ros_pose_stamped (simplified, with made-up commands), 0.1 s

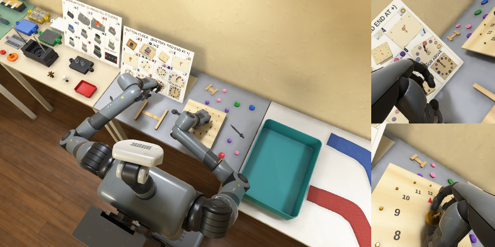R 522 48 44, 1 0 -100, 94 -33 1, 17, tips 16 23 108, 26 68 108, 6 45 64, -14 43 57. L 529 331 109, 0 0 -100, -96 27 0, 12, tips 17 -27 107, 26 -66 109, 6 -44 75, -13 -40 67. Base. Camera -41 -221 1283, 38 24 -89, 48 -88 -4
right_pose: {position: {x: 0.5219, y: 0.0478, z: 0.0440}, orientation: {x: 0.815, y: 0.579, z: 0.006, w: 0.002}}
right_gripper: {position: 0.0170}
right_thumb: {thumb_x: 0.0159, thumb_y: 0.0228, thumb_z: 0.1077}
right_index: {index_x: 0.0259, index_y: 0.0676, index_z: 0.1084}
right_middle: {middle_x: 0.0056, middle_y: 0.0449, middle_z: 0.0637}
right_ring: {ring_x: -0.0136, ring_y: 0.0431, ring_z: 0.0565}
left_pose: {position: {x: 0.5294, y: 0.3306, z: 0.1087}, orientation: {x: 0.604, y: -0.797, z: 0.000, w: 0.000}}
left_gripper: {position: 0.0120}
left_thumb: {thumb_x: 0.0171, thumb_y: -0.0266, thumb_z: 0.1071}
left_index: {index_x: 0.0257, index_y: -0.0664, index_z: 0.1086}
left_middle: {middle_x: 0.0056, middle_y: -0.0437, middle_z: 0.0748}
left_ring: {ring_x: -0.0131, ring_y: -0.0404, ring_z: 0.0665}
base: {forward: 0.0000, left: 0.0000, turn_left: 0.000}

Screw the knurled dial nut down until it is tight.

right_pose: {position: {x: 0.5227, y: 0.0479, z: 0.0440}, orientation: {x: 0.793, y: 0.609, z: 0.006, w: 0.002}}
right_gripper: {position: 0.0184}
right_thumb: {thumb_x: 0.0160, thumb_y: 0.0224, thumb_z: 0.1077}
right_index: {index_x: 0.0257, index_y: 0.0690, index_z: 0.1086}
right_middle: {middle_x: 0.0056, middle_y: 0.0444, middle_z: 0.0686}
right_ring: {ring_x: -0.0136, ring_y: 0.0416, ring_z: 0.0615}
left_pose: {position: {x: 0.5294, y: 0.3305, z: 0.1087}, orientation: {x: 0.604, y: -0.797, z: 0.000, w: 0.000}}
left_gripper: {position: 0.0118}
left_thumb: {thumb_x: 0.0171, thumb_y: -0.0265, thumb_z: 0.1071}
left_index: {index_x: 0.0259, index_y: -0.0665, index_z: 0.1087}
left_middle: {middle_x: 0.0056, middle_y: -0.0435, middle_z: 0.0751}
left_ring: {ring_x: -0.0132, ring_y: -0.0399, ring_z: 0.0667}
